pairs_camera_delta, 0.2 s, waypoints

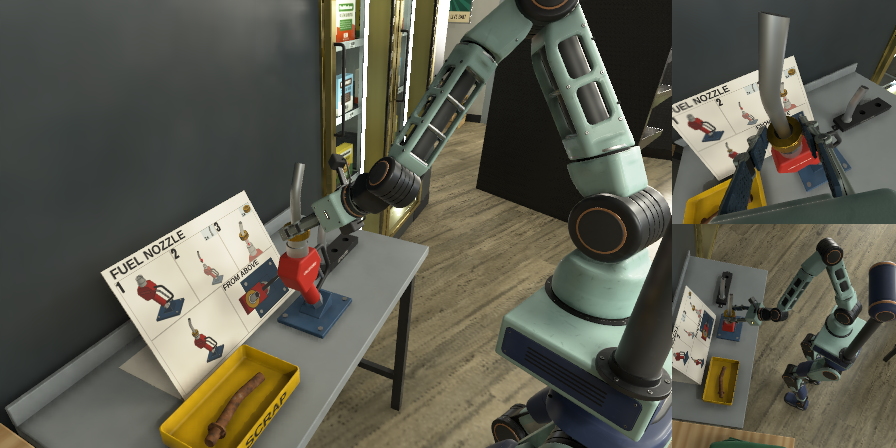R -79 6 914, -61 26 75, 65 -37 66, 53. Camera 720, 0 -88 -47

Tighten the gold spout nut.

position x=-3 y=+0 z=-2 rotation rx=+0.0 ry=+17.0 rz=+9.7 grip=-14
